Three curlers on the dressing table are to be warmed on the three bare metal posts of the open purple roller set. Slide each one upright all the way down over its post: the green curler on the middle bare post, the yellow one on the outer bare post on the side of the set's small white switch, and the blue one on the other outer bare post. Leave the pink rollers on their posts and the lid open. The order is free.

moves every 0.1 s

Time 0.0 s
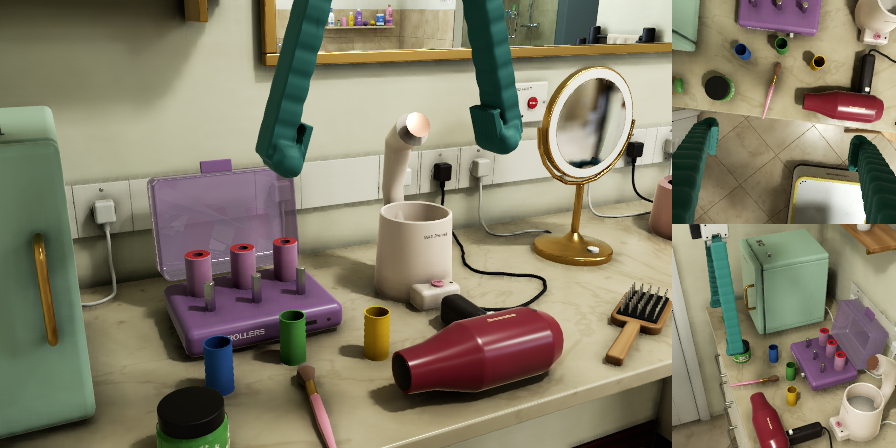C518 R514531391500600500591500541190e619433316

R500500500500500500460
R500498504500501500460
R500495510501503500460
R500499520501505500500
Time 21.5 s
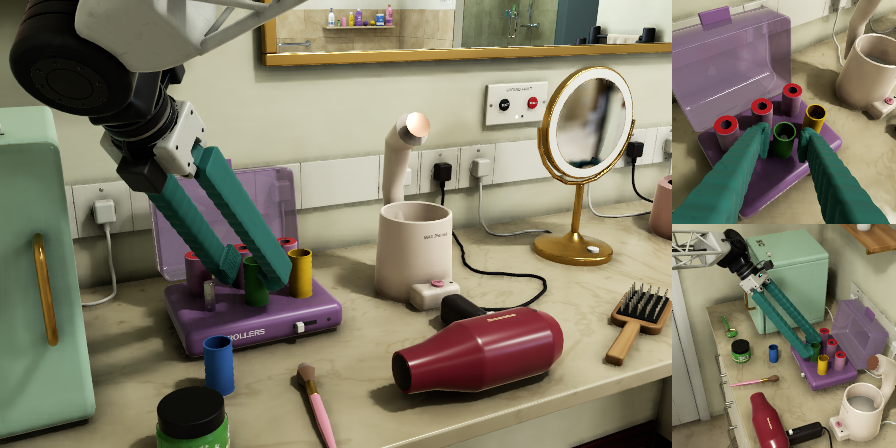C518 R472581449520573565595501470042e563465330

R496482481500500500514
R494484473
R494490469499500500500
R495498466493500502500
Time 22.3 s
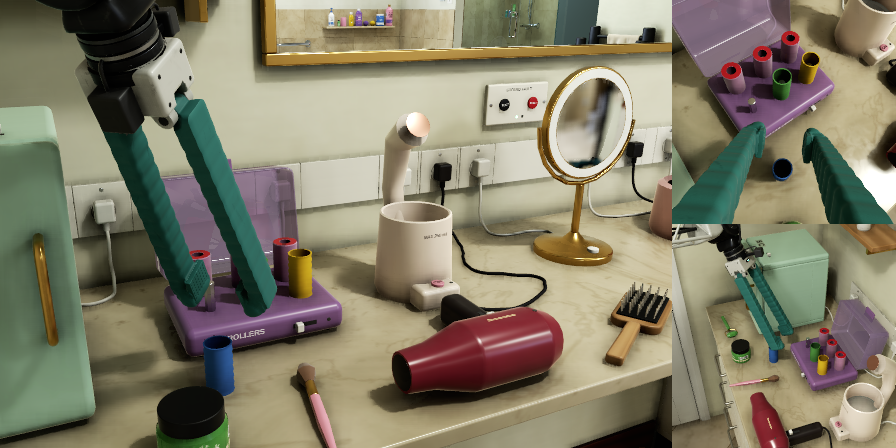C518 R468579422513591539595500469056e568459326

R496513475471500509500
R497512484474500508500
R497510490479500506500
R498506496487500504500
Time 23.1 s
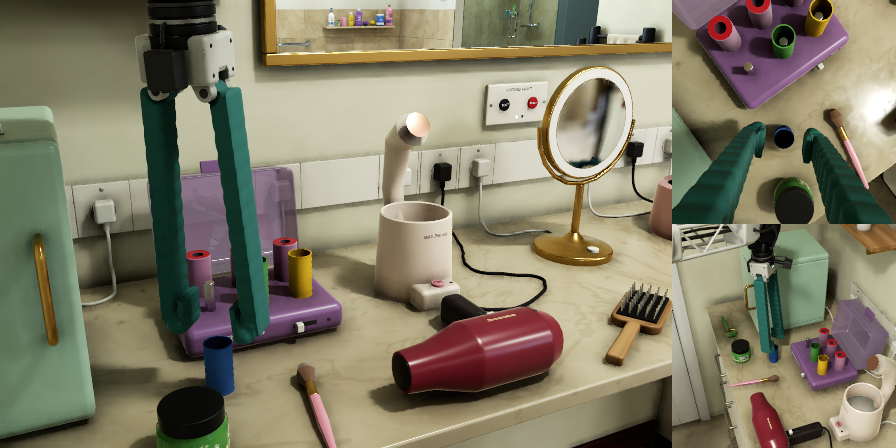C518 R466584416502600507595500469056e572462341

hold
R500507500
R500516500
R500522500
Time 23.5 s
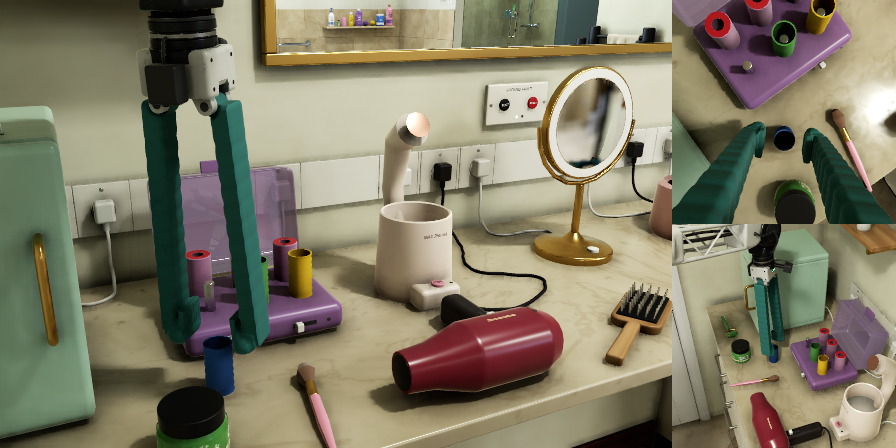C518 R466588416503600507595500469056e572463341

R501523499500500500467
R500517500
R501510500
R500504500
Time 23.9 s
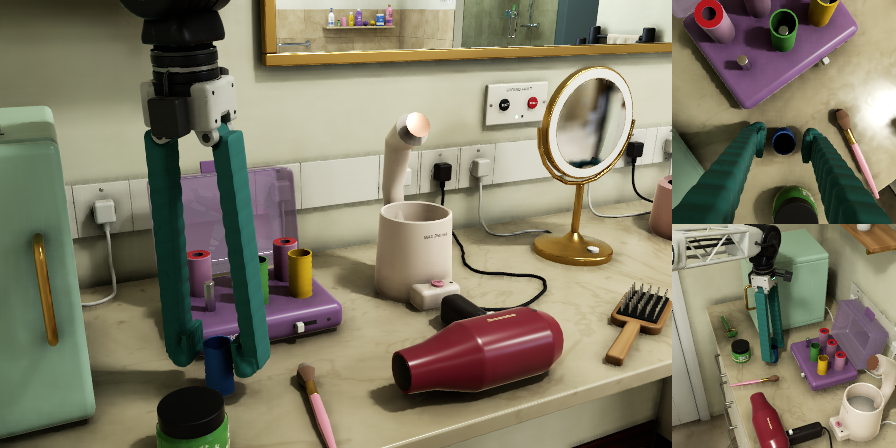C518 R466595416503600507595499469051e571464342

R500501500
hold
hold
hold
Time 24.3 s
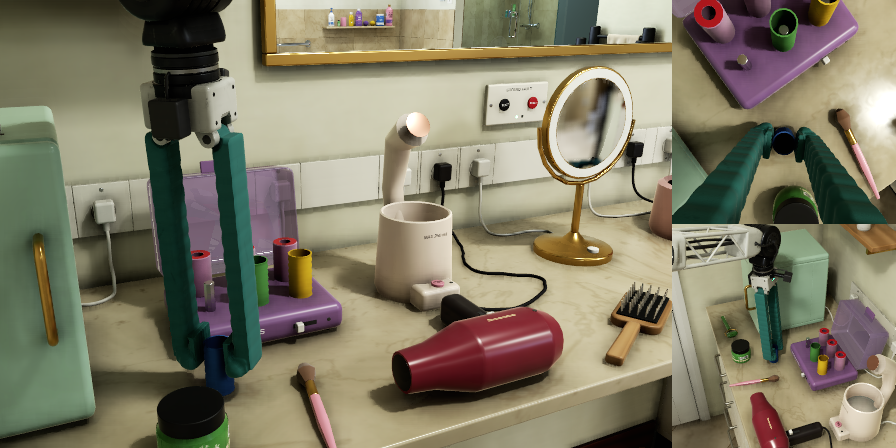C518 R466595416502600507595500469032e571463342

hold
hold
R500491501
R500482503
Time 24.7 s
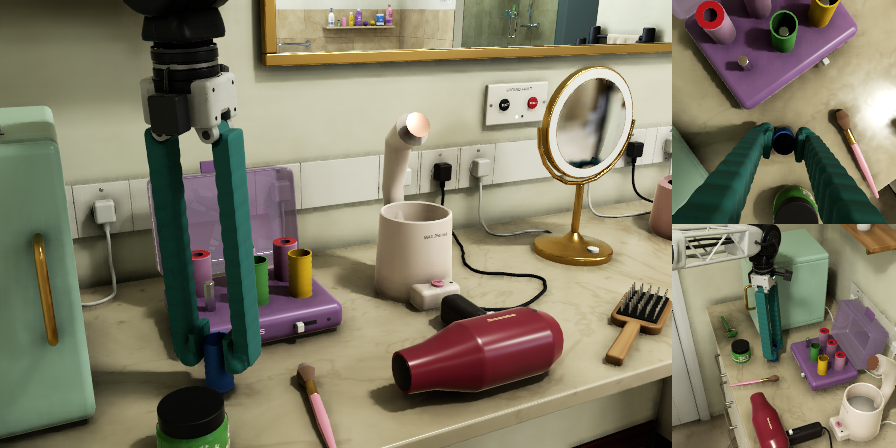C518 R466592416502600507595500469032e571463342

R498472508
R497468514
R494464523
R492466531
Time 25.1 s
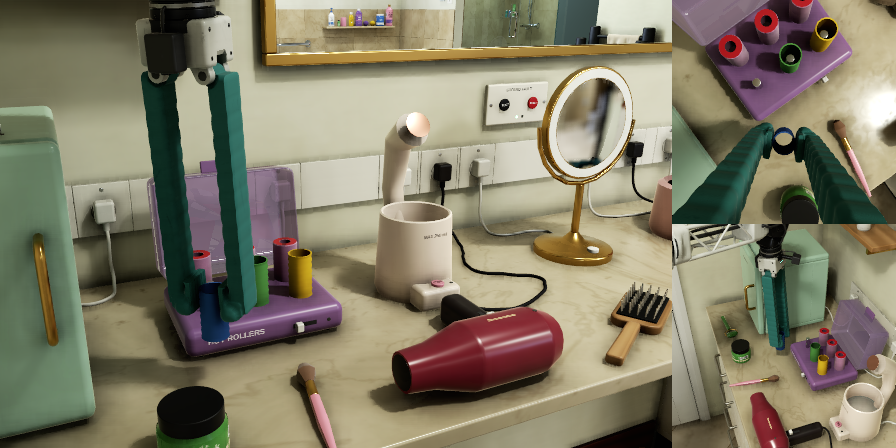C518 R464578423502600506595500469032e570465345

R490471538
R489477541
R490485539
R491492534
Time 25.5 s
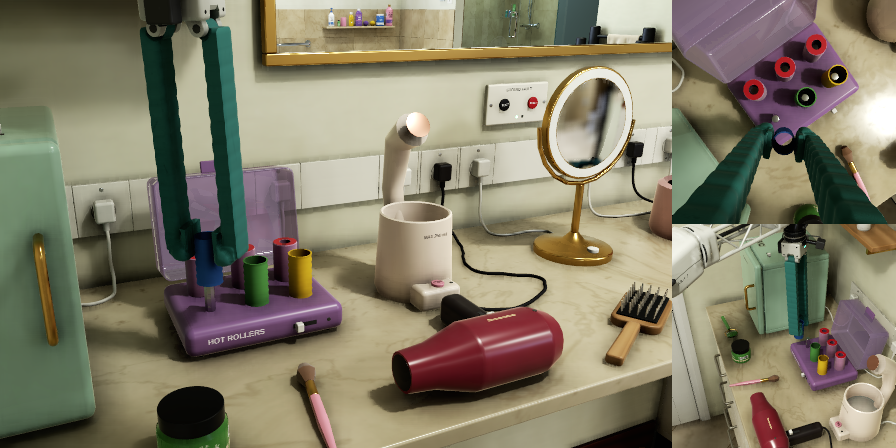C518 R460570439502600506595500469032e562477357

R493500525
R496504517
R498504509
hold
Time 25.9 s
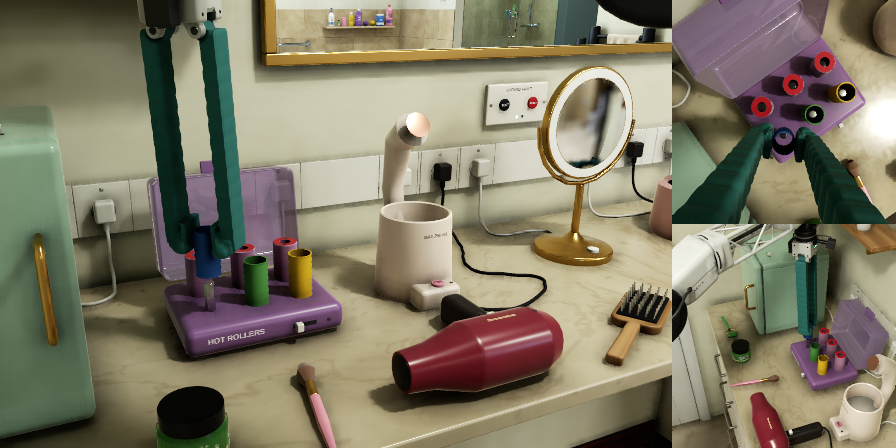C518 R459571445503600506595500469032e558485363

hold
hold
R500505500
R500511500
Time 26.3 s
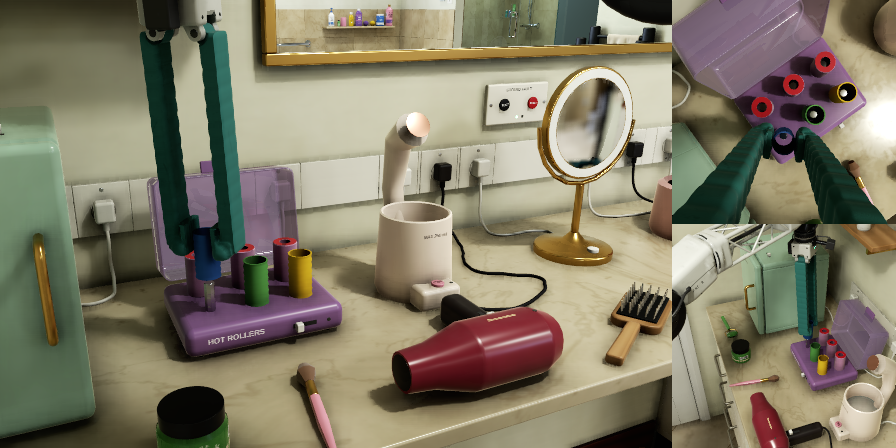C518 R458572445502600507595500469032e558485362

R500518500
R500521500
R500521500
R501519500
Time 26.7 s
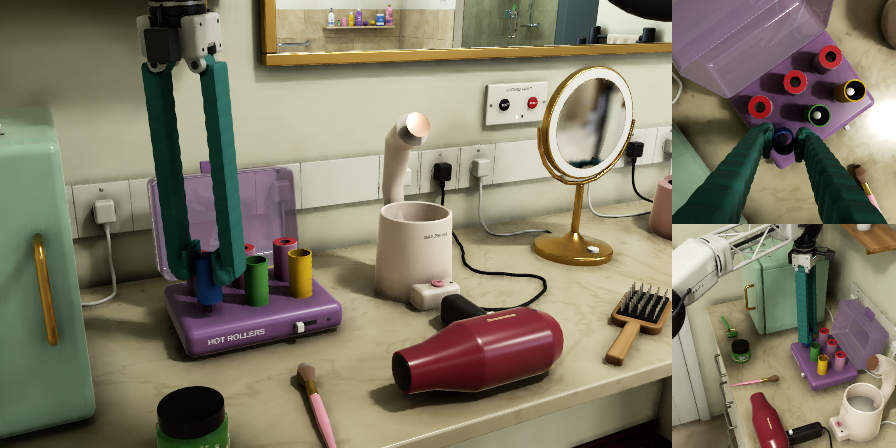C518 R458581445503600506595499469032e558484362

R501513500
R500507500500500501514
R500503500500500501511
hold
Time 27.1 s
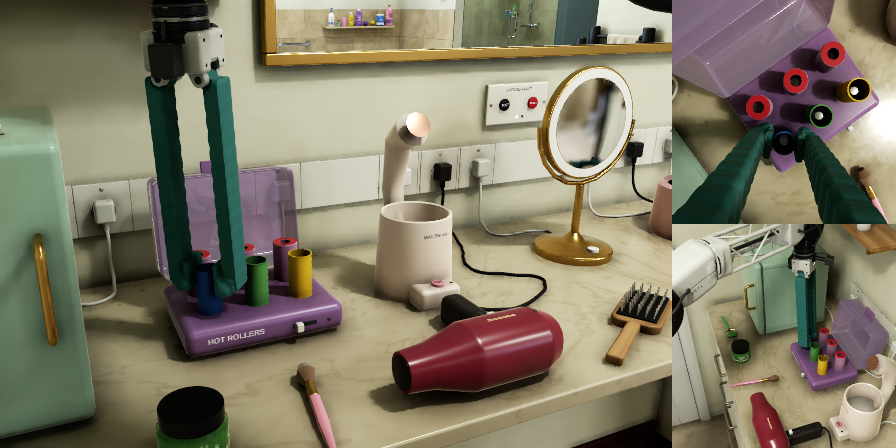C518 R459584445502600506595500469033e559483362

hold
hold
hold
hold
hold
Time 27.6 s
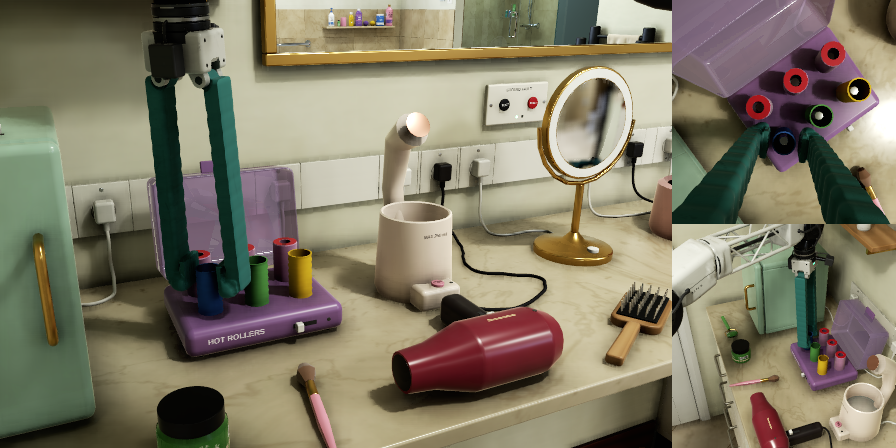C518 R458584445502600507595500469043e560483362

R500491500
R500480500
R501468499
R502461497500500500537
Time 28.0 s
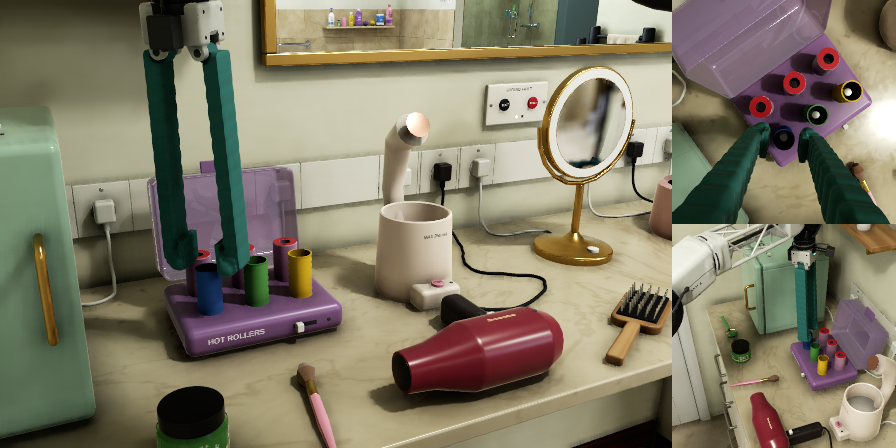C518 R459574445502600507595501469043e560483362

R505455490
R508455482500500499500
R511463477
R512475475
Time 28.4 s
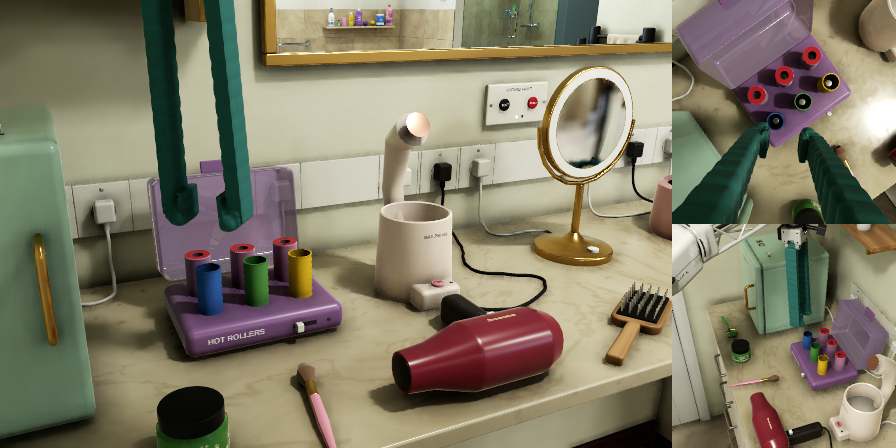C518 R462558437502600507595501469043e562478357

R511484479
R508490484
R504495491
hold
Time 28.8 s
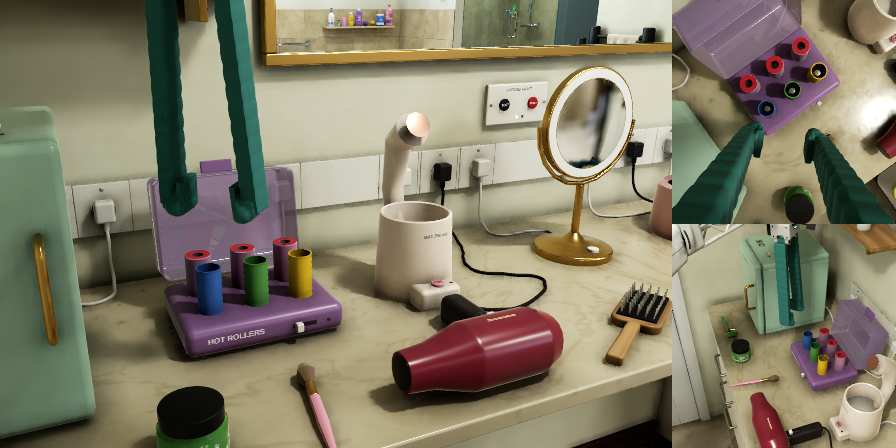C518 R465554432502600507595500469066e566471352

hold
hold
hold
R501500500
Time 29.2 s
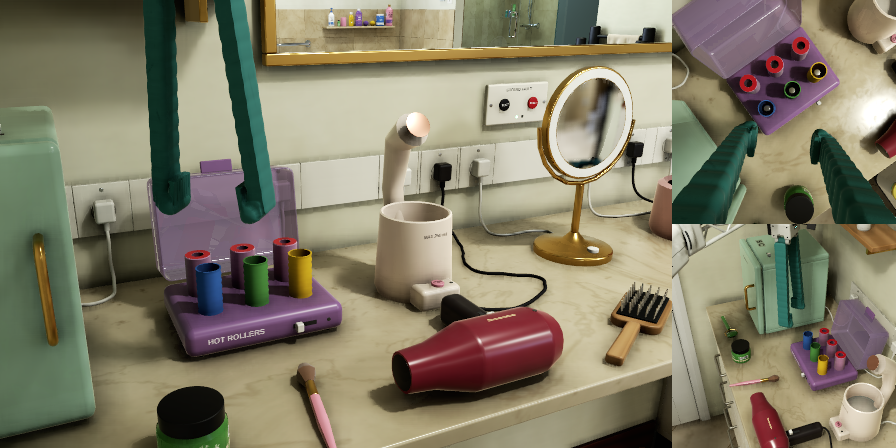C518 R465554432502600507595500469080e566472352

hold
hold
hold
hold
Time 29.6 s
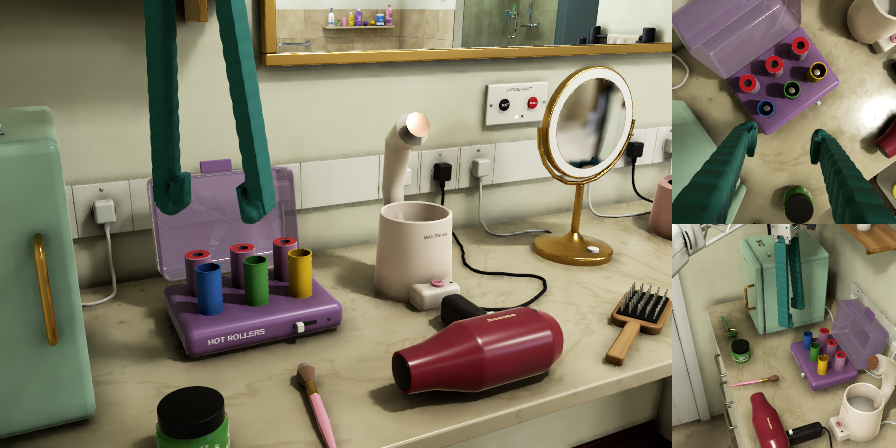C518 R465554432502600507595500469080e566472352

hold
hold
hold
hold
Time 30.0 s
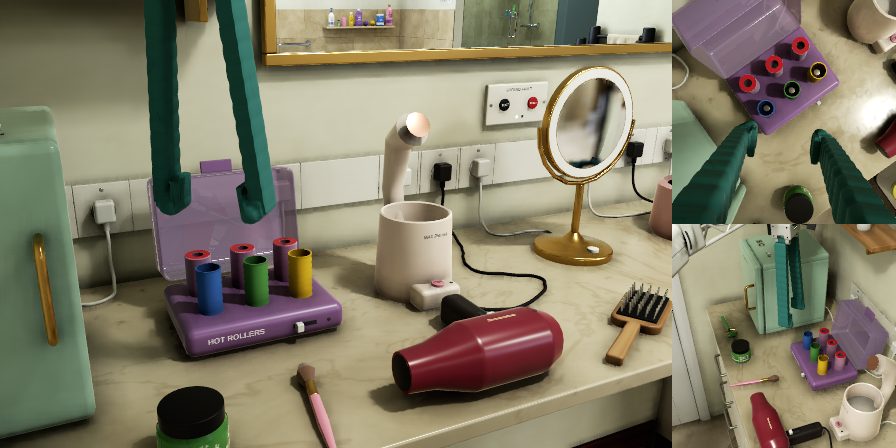C518 R465554432502600507595500469080e566472352

done
